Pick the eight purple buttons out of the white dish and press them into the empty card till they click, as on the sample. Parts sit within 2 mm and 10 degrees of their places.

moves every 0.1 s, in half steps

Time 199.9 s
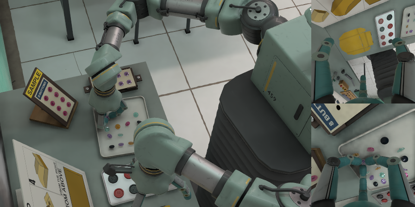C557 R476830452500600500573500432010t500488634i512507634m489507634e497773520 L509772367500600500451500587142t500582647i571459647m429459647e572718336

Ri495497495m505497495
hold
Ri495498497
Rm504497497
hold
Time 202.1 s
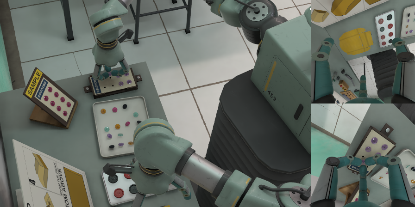C557 R477823488500600500531500405010t500487632i512506632m489506632e513766548 L509772367500600500451500587142t500582647i571459647m429459647e572718336

hold
R503498499
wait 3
R503500499
R504504501
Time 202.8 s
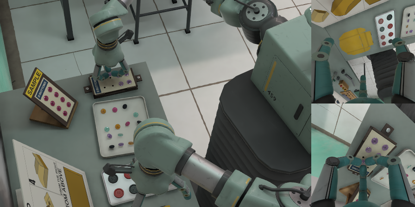C557 R477824488500600500530500405010t500487632i512506632m489506632e513766548 L509772367500600500451500587142t500582647i571459647m429459647e572718336

R506508502
R505510503
R505510503
R503510502
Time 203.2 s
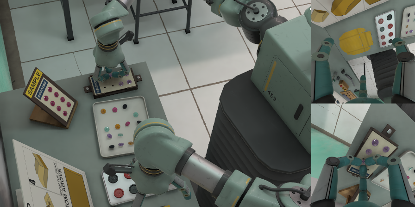C557 R477826488500600500530500405010t500487632i512506632m489506632e514766548 L509772367500600500451500587142t500582647i571459647m429459647e572718336

R503510499
R503510499
R501508498
R503506499
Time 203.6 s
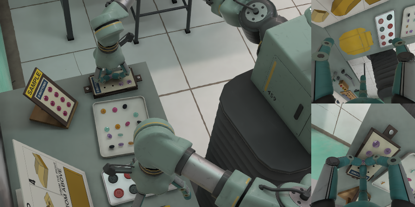C557 R477828489500600500530500405010t500487632i512506632m489506632e514767548 L509772367500600500451500587142t500582647i571459647m429459647e572718336

R503504499
R503504499
R503504499
R503504499
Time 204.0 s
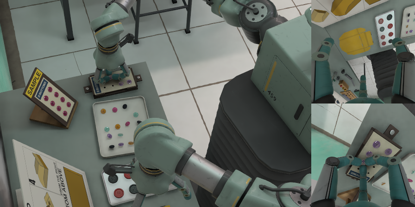C557 R477829489500600500530500405010t500487632i512506632m489506632e514767548 L509772367500600500451500587142t500582647i571459647m429459647e572718336

R503506499500502500500
R503498499500500500500i494499498
hold
hold
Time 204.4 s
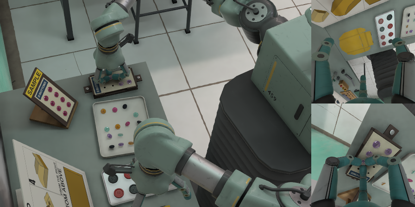C557 R477829489500600500530500405010t500487632i512506632m489506632e514767548 L509772367500600500451500587142t500582647i571459647m429459647e572718336

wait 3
Ri495499497m504497498
R503498499t500501500i498500499m502499499
Rt500499500i501500500m499500500
Rt500498500i502501500m498501500
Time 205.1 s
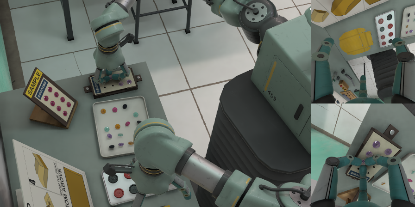C557 R477829489500600500530500405010t500487632i512506632m489506632e514767548 L509772367500600500451500587142t500582647i571459647m429459647e572718336

Rt500496500i503502500m497502500
R503496499
hold
hold
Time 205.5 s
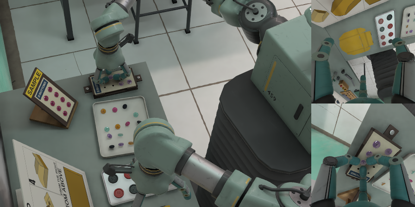C557 R477829489500600500530500405017t500484632i515508632m486508633e514767548 L509772367500600500451500587142t500582647i571459647m429459647e572718336

hold
R502490497500498500500
R503480492500492500500
R503468475500484500500
R505458455500478500500t500502500i499500500m501499500
